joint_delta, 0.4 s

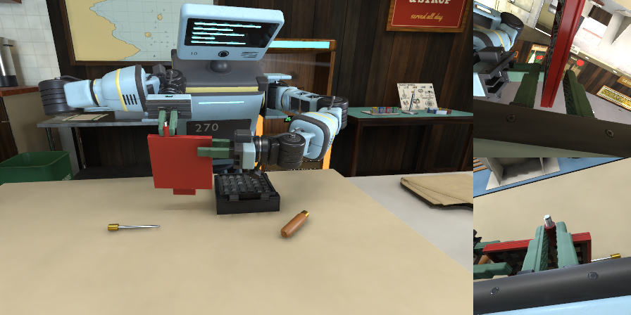R joints 126 48 -82 137 37 -97 87, 534 -196 236, 90 -10 -43, -11 -99 0, 12. L joints 116 17 -98 72 11 48 87, 550 -113 191, -21 -98 3, 96 -22 -20, 31. Torso joints 370. Base. Camera 1166 -177 373, -92 22 -32, 23 97 0

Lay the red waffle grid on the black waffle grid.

R500500502501501500502488 L500498501500500497500500 B500500500
